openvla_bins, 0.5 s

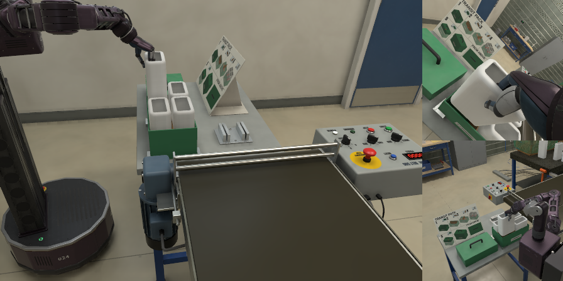R -248 -289 1212, -2 84 54, 95 -14 26, 0, tips 13 31 103, 18 42 105, 3 41 105, -11 40 102, -23 39 91. Base. Camera 621, 3 -84 -54

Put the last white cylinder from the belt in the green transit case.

128 137 133 128 128 128 0 128 128 128 128 128 128 128 128 128 128 128 128 129 127 128 128 128 128
